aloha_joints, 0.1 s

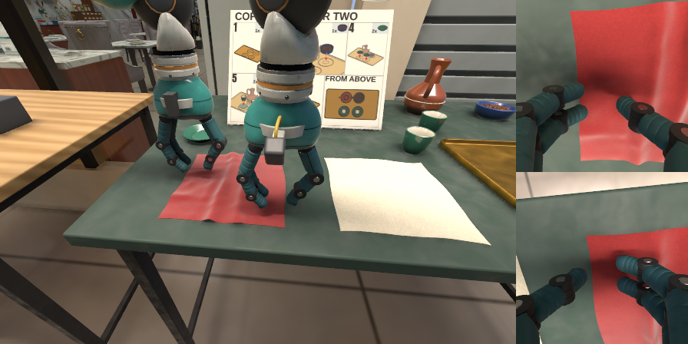R joints 97 13 -92 75 91 -71 -23, 420 95 34, 0 0 -100, -25 97 -1, 27, tips 0 -23 145, 12 21 147, -12 22 146. L joints 84 67 -92 102 -92 65 -22, 450 262 35, 0 0 -100, 25 -97 0, 28, tips 0 22 145, 12 -24 148, -12 -21 146. Torso joints 480. Base. Head 22 36. Camera 189 33 250, 75 30 -59, 38 -93 0
[1.459, 1.161, -1.603, 1.776, -1.604, 1.138, -0.392, 0.22, 0.000, 0.022, 0.145, 0.012, -0.024, 0.148, -0.012, -0.021, 0.146, 1.687, 0.236, -1.602, 1.316, 1.589, -1.246, -0.404, 0.22, 0.000, -0.023, 0.145, 0.012, 0.021, 0.147, -0.012, 0.022, 0.146, 0.480, 0.000, 0.000, 0.000, 0.385, 0.630]

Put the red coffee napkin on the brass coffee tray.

[1.474, 1.089, -1.582, 1.642, -1.559, 1.170, -0.462, 0.22, 0.000, 0.023, 0.145, 0.012, -0.022, 0.147, -0.012, -0.022, 0.146, 1.699, 0.172, -1.585, 1.258, 1.598, -1.267, -0.400, 0.22, 0.000, -0.024, 0.145, 0.012, 0.022, 0.146, -0.012, 0.021, 0.146, 0.480, 0.000, 0.000, 0.000, 0.385, 0.629]
